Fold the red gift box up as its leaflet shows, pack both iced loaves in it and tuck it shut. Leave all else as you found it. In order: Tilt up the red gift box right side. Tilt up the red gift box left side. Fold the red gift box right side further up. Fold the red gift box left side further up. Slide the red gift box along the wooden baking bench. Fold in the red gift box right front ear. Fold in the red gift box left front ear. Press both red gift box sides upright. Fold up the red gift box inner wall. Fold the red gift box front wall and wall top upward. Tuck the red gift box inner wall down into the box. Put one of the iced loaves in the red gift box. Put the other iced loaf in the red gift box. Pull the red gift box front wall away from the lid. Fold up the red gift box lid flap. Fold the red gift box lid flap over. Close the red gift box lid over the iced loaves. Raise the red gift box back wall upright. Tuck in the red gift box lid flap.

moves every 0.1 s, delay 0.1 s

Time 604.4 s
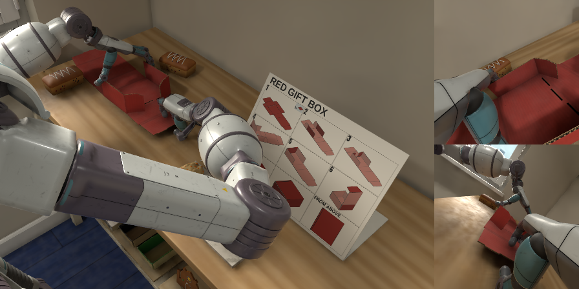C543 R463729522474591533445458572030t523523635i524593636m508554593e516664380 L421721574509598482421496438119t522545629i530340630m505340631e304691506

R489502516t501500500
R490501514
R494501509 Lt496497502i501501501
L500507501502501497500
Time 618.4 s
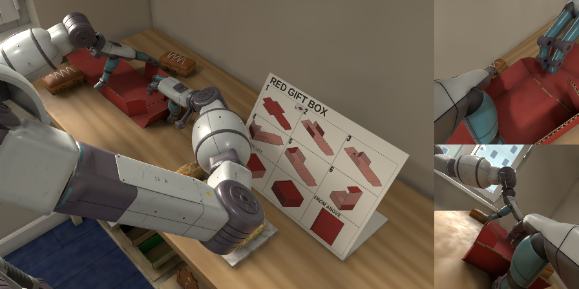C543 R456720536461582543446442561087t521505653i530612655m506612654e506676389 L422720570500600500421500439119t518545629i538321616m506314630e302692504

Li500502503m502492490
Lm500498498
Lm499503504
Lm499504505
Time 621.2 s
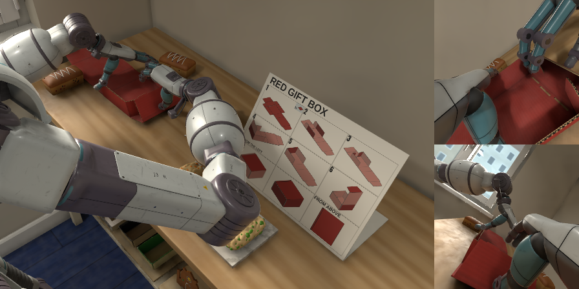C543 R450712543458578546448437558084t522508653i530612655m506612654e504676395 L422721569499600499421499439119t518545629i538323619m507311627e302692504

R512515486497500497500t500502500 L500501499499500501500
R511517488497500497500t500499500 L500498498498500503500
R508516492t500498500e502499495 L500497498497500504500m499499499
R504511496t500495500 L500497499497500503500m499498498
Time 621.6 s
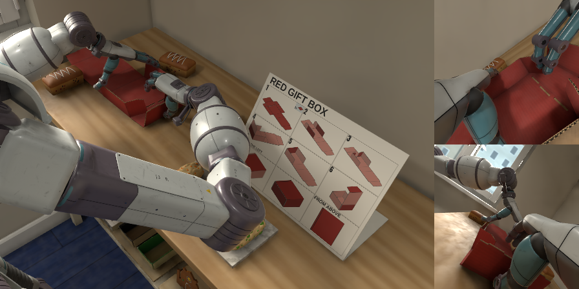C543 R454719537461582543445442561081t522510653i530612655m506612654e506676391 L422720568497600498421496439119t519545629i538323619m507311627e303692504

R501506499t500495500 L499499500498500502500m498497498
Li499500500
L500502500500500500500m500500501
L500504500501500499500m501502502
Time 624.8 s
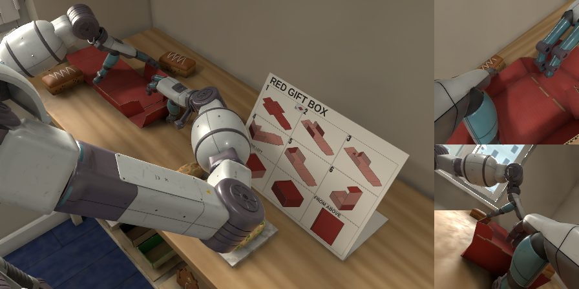C543 R455721537462582543445442561087t521504653i530612655m506612654e506676390 L421717567491599492422488439119t496529641i537323619m506310626e306689508

Lm500502502
Lm500495494
Li499500500m501495493
Rt501499500 Lt500505497i499501502m501495493
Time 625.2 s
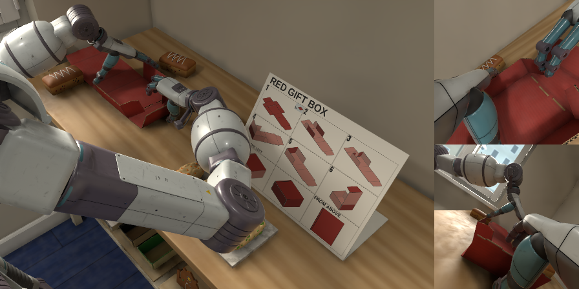C543 R455721537462582543445442561087t521504653i530612655m506612654e506676390 L421718567491599492422488439119t495528641i538322618m506309625e306689508

L500501500i498503503m500496495
Rt501499501 Lt500505497i498504505
Li498505506m500495493
Li499506506m500498497
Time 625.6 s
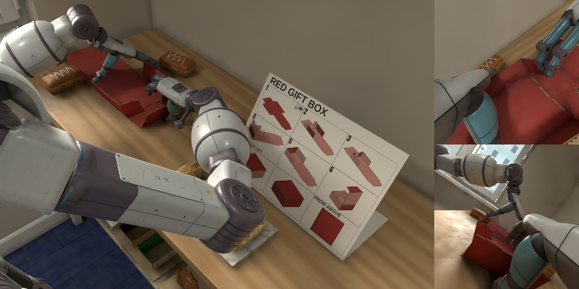C543 R455721537462582543445442561087t522504653i530612655m506612654e506676390 L421718567491599492422488439119t495532638i537322619m506306621e306689508

Lm500500499
Li501504503
Li501502502m500499498
Li502500501m500497496
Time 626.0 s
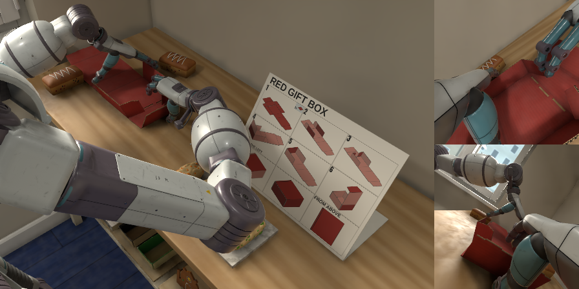C543 R455720537462582543445442561087t521504654i530612655m506612654e506676390 L421718567491599492421488439119t496532638i537324620m506309625e306689508

Li501501502
hold
Li499501502m500498498
Rt500499499 Li498501501
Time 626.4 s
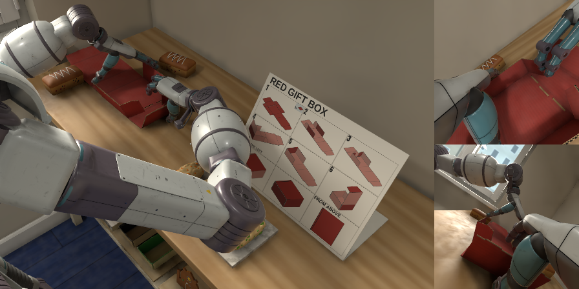C543 R455720537462582543445443561087t522504654i530612655m506612654e506676390 L421718567491599492422488439119t496532638i539323620m506307623e306689508

L499501500m500501500
L498502499i498497496m500503503
L497504497m500503503
L496504496i499495493
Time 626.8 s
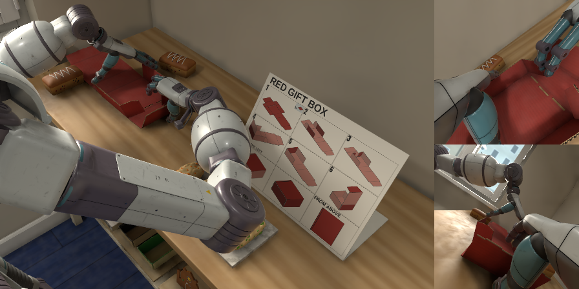C543 R455721537462582543445442561087t521504653i530612655m506612654e506676390 L420718567491599492422488439119t496532638i537322619m506309624e305689508

L496502497i501496493
Li503496493m500501501
Rt500499501 Li504496494
Li505496493
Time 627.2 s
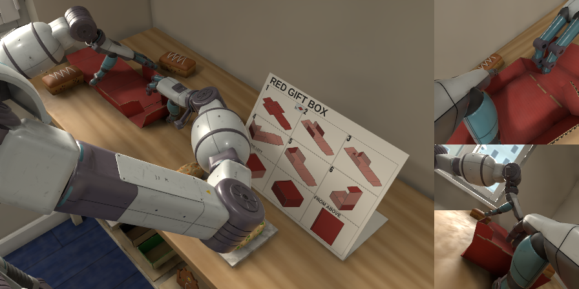C543 R455721537462582543445442561088t521504653i530612655m506612654e506676390 L419719566491599492422488439119t496533638i538319614m506310625e304690507

Li504496493
Li500499498
L500501498500499500500i497500501m500501502
L499501494500497500500i497501502m500502504
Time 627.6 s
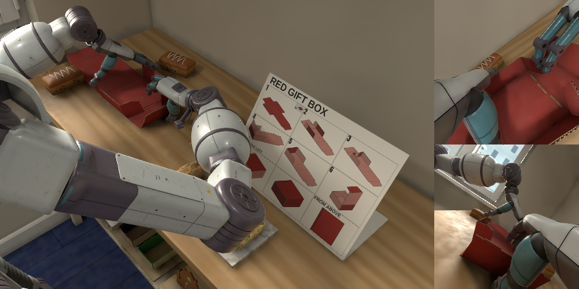C543 R455720537462582543445442561087t522504654i530612655m506612654e506676390 L419719566490599492422487439119t496533638i541318613m506311625e304690507

L498501493500496499500i497500500m500503505
L498503495501497498500i498502503
Rt500499499 L499506498502499498500i500502502m501501501
Rt500499499 L499507500502500498500m500495493
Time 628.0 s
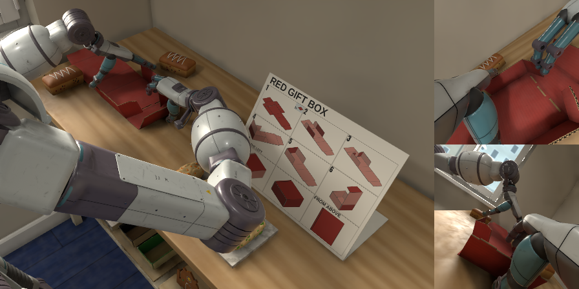C543 R455720537462582543445442561087t521505654i530612655m506612654e506676390 L419719564494600493424491436119t496533638i537320616m506311627e303691505

L500506501501500499500i501499499
L502505502t500501499i501495494m500495493
L504504503500500500500m499495493
L505503504i500496494m499495493
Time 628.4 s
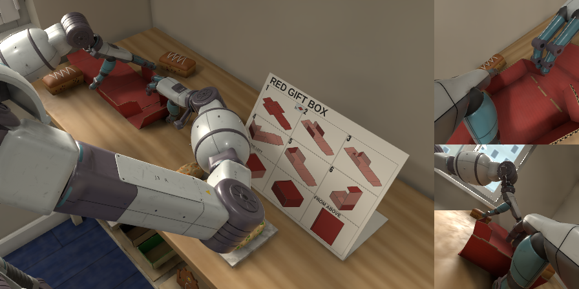C543 R455721537462582543445442561087t521504653i530612655m506612654e506676390 L419720564495600495424493435119t495535636i538319615m507308623e301692503

L504502503498500498500t498497502i500503504m499495493
L502501503494500495500t494495502i499505507m500497496
L501501502492501492500t494495501m500501501
L500501501491501491500t494498498i499505505m500504505
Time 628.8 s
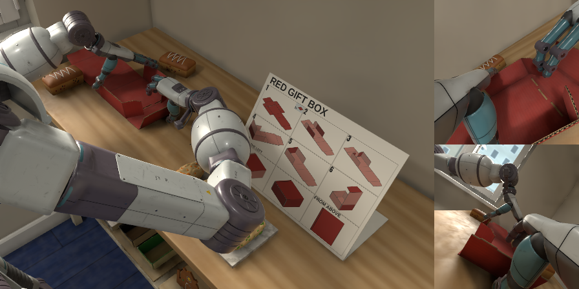C543 R455721537462582543445442561087t521504653i530612655m506612654e506676390 L421720565499599490424492436119t492528640i538320616m506303617e303692504

L499500501493500492500i500503503m500505506
Rt500499501 Lt500500499m500505506
L500501500t502502500i500502502m501508509
Lt503504500i500501501m501510511
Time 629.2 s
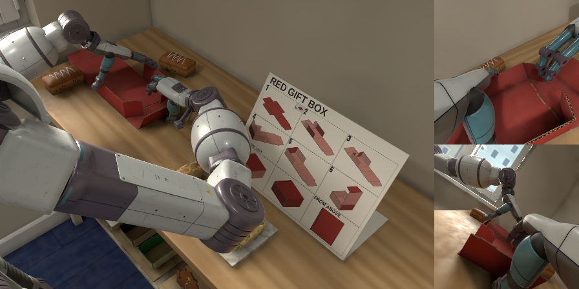C543 R455720537462582543445442561087t522504653i530612655m506612654e506676390 L421720565507598483423494436119t488530636i538323619m506308623e301693502

Lt502503499i500499500m500510511
Lt497500499i500499499m500509510
Lt498499499m499503504
Lt499499501m499498498
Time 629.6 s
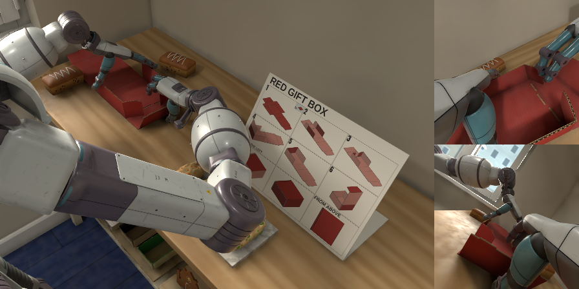C543 R455720537462582543445442561087t522504654i530612655m506612654e506676390 L421719565508598483423495436119t489531636i538323620m507316632e301693502

Rt499499499 Lt499498500m498493492
L500501500t499499500m498492490
L499498499t498501498m498493490
L499496499t501501500m500498496
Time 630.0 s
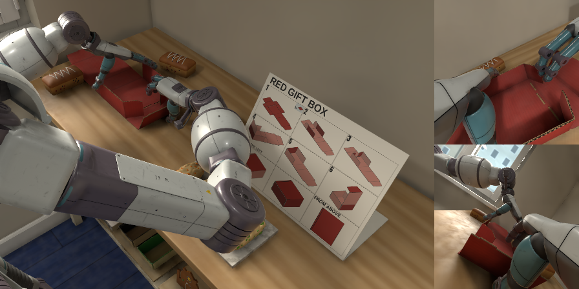C543 R455721537462582543445443561087t521504653i530612655m506612654e506676390 L421720565507598483423495436119t488530636i538323619m505308623e301693502

L498495499t502502500m501502503
Rt500499500 L498496499t505504500m501504505
Lt506503500m501503505
Lm501503504
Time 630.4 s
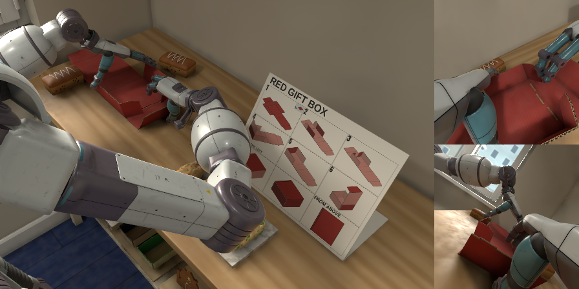C543 R455721537462582543445442561087t521504653i530612655m506612654e506676390 L420718564507598483423494436119t491532637i538323619m506309623e300692502

Lt503501501m501504506
Lm502506507
R497501500500501500500 L501502499499500501500t499500500m501505505
R491500499500502500500 L501504498498500502500t497501498m501499498
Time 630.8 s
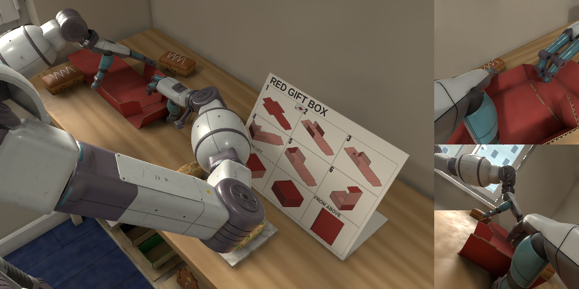C543 R455721537462582543445442561088t521504653i530612655m506612654e506676390 L420717564508598483423495436119t495530639i538323619m507310626e300692502

R487500499500502500500 L501505498t496502497m500498497
R488500501500502500500t501500500 L501504499498501502500t496501498m500501500
R491499503 Lt495499498m499504504
R495497504 Lt496498499m499508509
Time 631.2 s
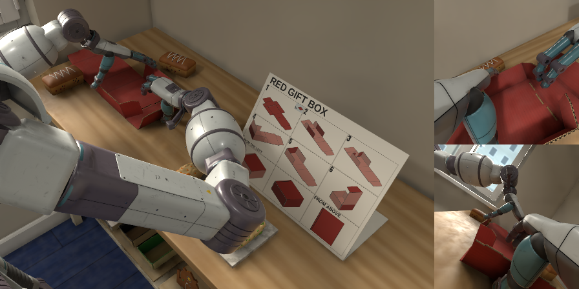C543 R450720537463582544447443563088t521504653i530612655m506612654e506676390 L421718564506598482423493436119t491532637i538323619m506307621e301692503

R496494504 L500502499499500501500t496497500m499509511
R497492504501500501500t500501500 Lt500499501m500507509
R497490504502500502500 Lt502502500
R496489505502500502500t499502500 L499504499t500501499m500506508
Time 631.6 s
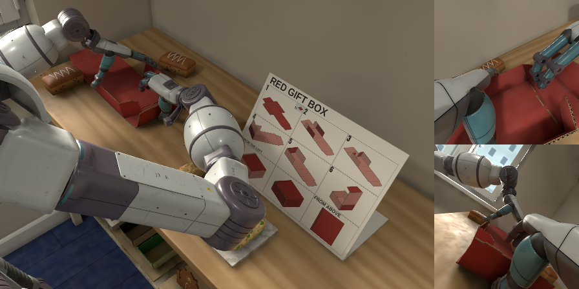C543 R449718538462581545448442562089t522503653i530612655m506612654e506675391 L421718564506598482423493436119t487530636i538323619m506309624e301692503

R495487506503500502500e499500503 Lt501500500m501507509
R495487507503500502500t499503501 Lt504501501m501509510
R496488507504500503500t498504501 Lt503500501m501504504
R496489507504500504500t498506501 Lt499500499m501498497
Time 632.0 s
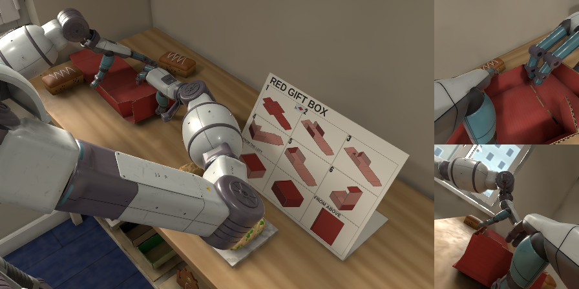C543 R447713540460579547450438560091t522500653i530612655m506612654e506675392 L421718564507598483423494436119t490532636i538323619m507310626e301692503

R496492506503500503500 Lt496499499
Rt498507500 Lt499500500m501500499
Lt501501500m500503503
Lt499499500m500506507
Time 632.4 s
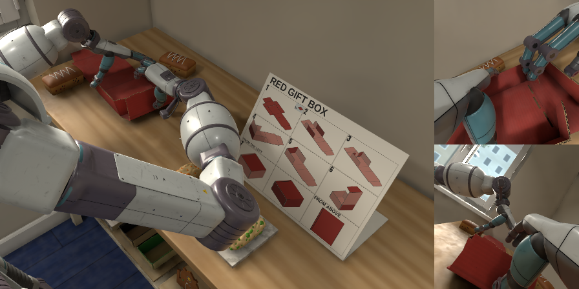C543 R445709542458576550452435558087t521505653i530612655m506612654e504678392 L421718564506598482423493436119t488532635i538323619m506306620e301692503

Lt497497500m500510512
Rt500502500 Lt500499501m500511512
R501503497500502499500 L499500500t503501501m500504505
R504508490499505499500t500501500 L499496499t502502500m500498497
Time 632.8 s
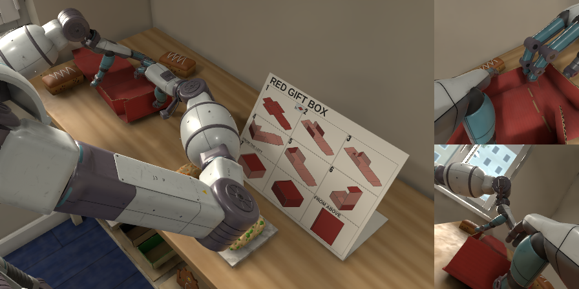C543 R445710542458576550452434558085t521507653i530612655m506612654e504678392 L421718564506598482423493436119t487531635i538323619m506310625e301692503

R504512486497507498500 L499491500499501501500t501502498i500499499m500497495
R502514487496505497500t500499500 L499486503500502500500m500497496
R498515491496503497500t501498500e511487497 L498486507502503498500t512505498i497506505m500514511
R495520493496501497500e508489502 L496493510503504496500t521510496i495511508m500526516
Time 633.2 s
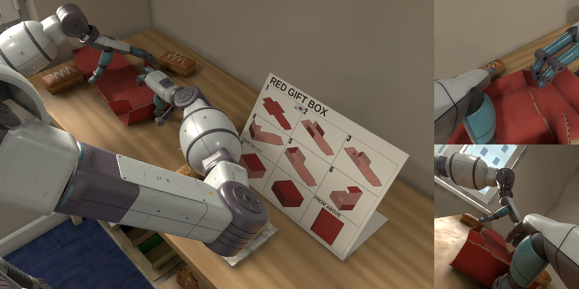C543 R447714537464579550454439564085t521507653i530612655m506612654e508675387 L421713565506598482422494438119t490534634i538322619m506307621e301691504

R494517496497500497500t501498500e505492504 L496498510503504496500t521509497i494508505m500523511
Re503496503 Lt517506498i496509505m500514499
R500502499499500500500t500499500 Lt512503499i497507504m499502494
Lt508501499m499503496
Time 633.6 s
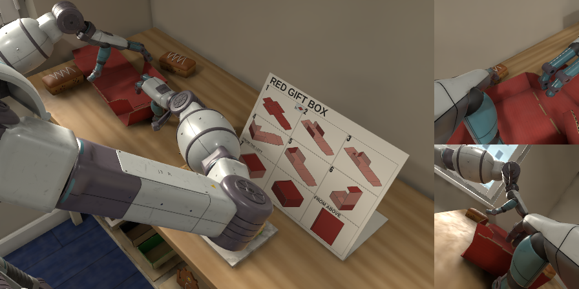C543 R445720536467582547453442567087t522505653i530612655m506612654e510671388 L419712568510598485419499441119t514544631i531335627m506335633e299690505

R501499500 Lt505501499i499503502m500504499
Li500502501
Lt501500500
R499500500 L499501500m500501500
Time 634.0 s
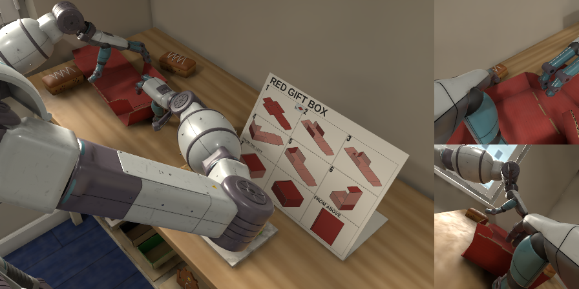C543 R445720536467582547453442567087t521505653i530612655m506612654e510671388 L420712568509598485419499441119t521545630i530340630m506338631e299690505

R499500500
hold
L500501500
hold
Li504505506m500505507
Li506495498
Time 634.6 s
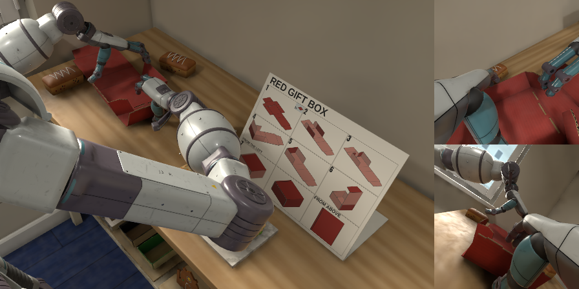C543 R445720536467582547453442567087t521505653i530612655m506612654e510671388 L419712568509598485419499441119t521545630i530340630m506339631e299690505

Lm500505507
Li503491494m500502505
Li501494496m500500503
Li501495497m500498502
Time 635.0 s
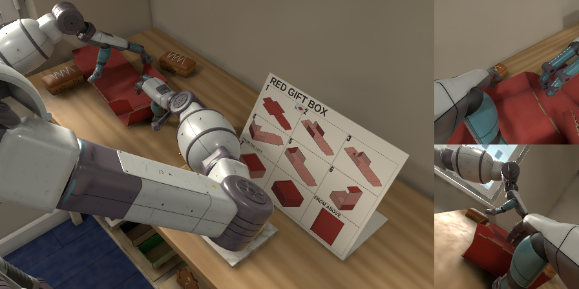C543 R445720536467582547453442567087t521505653i530612655m506612654e510671388 L419712568509598485419499441119t521545630i536335629m506344639e299690505

Li501495497m500496500
Li501496497m500495500
Li500496496m500495499
Li500495496m500495499
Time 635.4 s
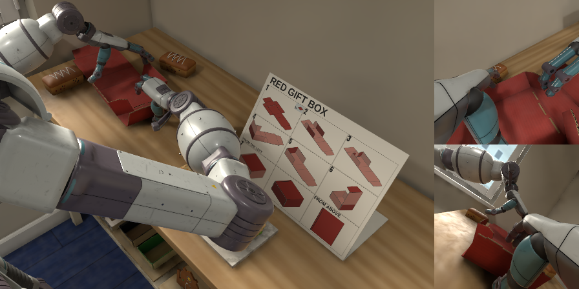C543 R445720536467582547453442567087t521505653i530612655m506612654e510671388 L419712568509598485419499441119t521545630i537328624m506339641e299690505

Li500496497m500495499
Li500497498m500495499
Lm500495498
Lm500495498
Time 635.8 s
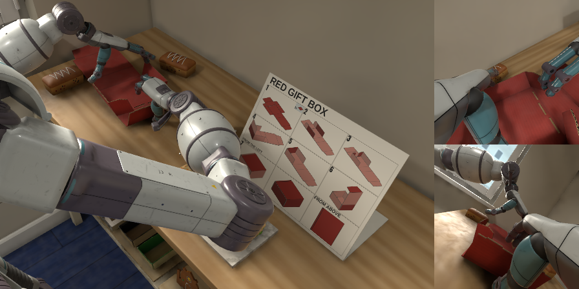C543 R445720536467582547453442567087t521505653i530612655m506612654e510671388 L419712568509598485419499441119t521545630i537322619m506333639e299690505

Li500499498m500495498
Li501498497m500495498
L501499500i500499499m500495498
Li500501501m500495498
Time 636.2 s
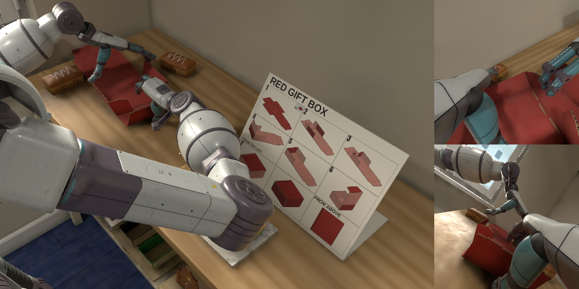C543 R445720536467582547453442567087t521505653i530612655m506612654e510671388 L419712568509598485419499441119t521545630i538321617m506326636e299690505

Lm500495498
Li500501501m500495497
Lm500495496
R498500501 L500503500m500494496
R496501502 L500507501499501502500m500495496
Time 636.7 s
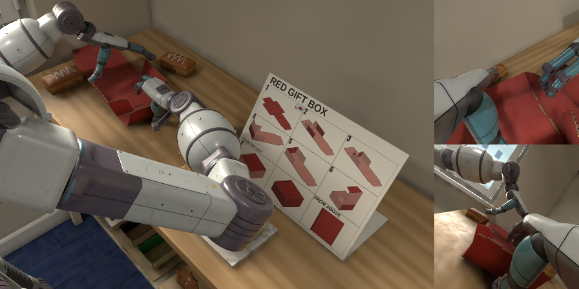C543 R445720536467582547453442567087t521505653i530612655m506612654e510671388 L420712568509598485419499441119t521545630i538322619m506318632e299690505

R494502503500501500500 L500511501498502503500m500496496
R494503504 L501511502498501502500m500496496
R495503503 L501511501499500501500i500501500
R497502501 L500510500
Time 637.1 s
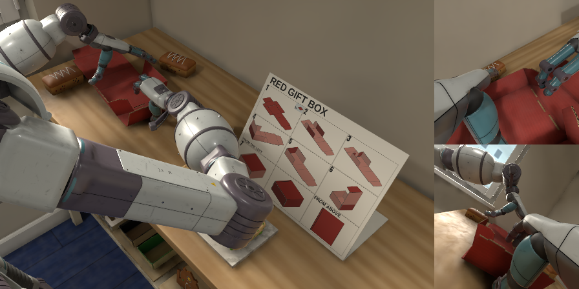C543 R443720537467582547454442567087t521505653i530612655m506612654e510671390 L420716568506598483419495442119t521545630i538322619m506312627e300690505

L500508499
L500508500
L501507501
Rt501499500 Lm501502502
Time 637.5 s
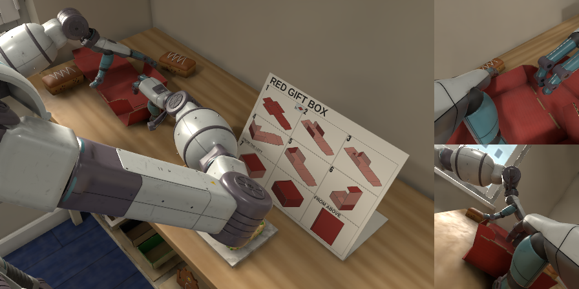C543 R443721537467582547454443567086t521505653i530612655m506612654e510671391 L420720568506598483419495442119t521545630i537323619m506309625e300691505

L500503500m501504503
Rt501498500 Lm501505505
Lm500506506
Lm499505506
